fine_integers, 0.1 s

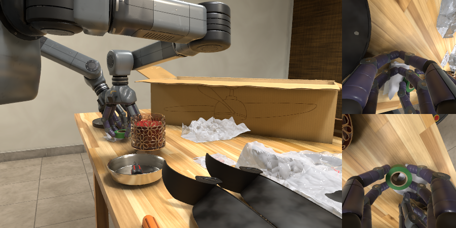R 505 -91 35, 0 -1 -100, -18 98 -1, 35, tips 23 -27 175, 22 27 175, -22 31 175, -22 -32 175. L 590 -54 27, -4 -60 -80, -14 -79 60, 0, tips 22 6 176, 22 -7 176, -22 -8 175, -22 5 175. Camera -379 -660 296, 91 38 -18, 39 -92 0
50548,-9060,3531,2806,-31255,160,3503,2282,-2722,17518,2211,2701,17539,-2211,3133,17526,-2211,-3202,17505,58965,-5414,2655,24903,-1914,40,0,2214,619,17570,2211,-703,17602,-2211,-846,17498,-2211,495,17531

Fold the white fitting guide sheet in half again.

50228,-9853,3196,2799,-31249,166,1949,2229,-1376,17086,2211,679,16885,-2211,1064,16912,-2211,-1116,16911,58967,-5413,2643,24904,-1914,41,17,2214,-809,16828,2211,1500,16523,-2211,1092,16556,-2211,-1518,16441
